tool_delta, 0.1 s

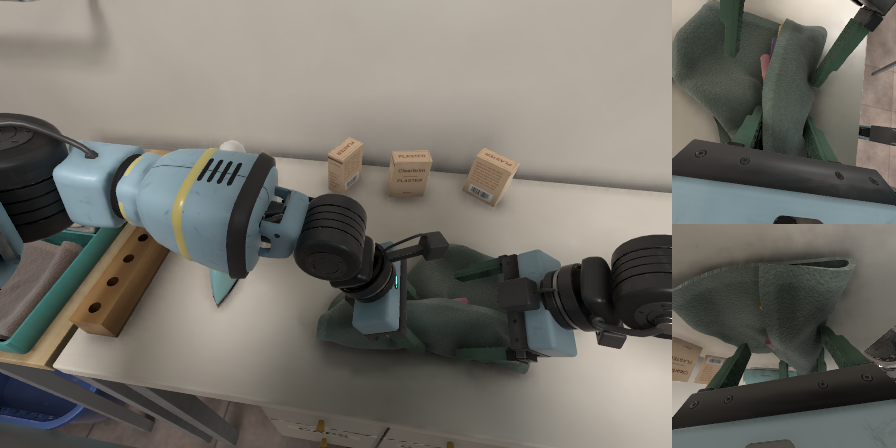R 182 423 208, -53 80 27, -15 23 -96, 98. L 111 440 200, 55 83 -8, -15 0 -99, 54. Base. Head 9 49. Camera 1282, 0 75 66, 100 0 0

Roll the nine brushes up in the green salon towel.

R500502509495500503501 L500500501500500500499 B500500500 E501500
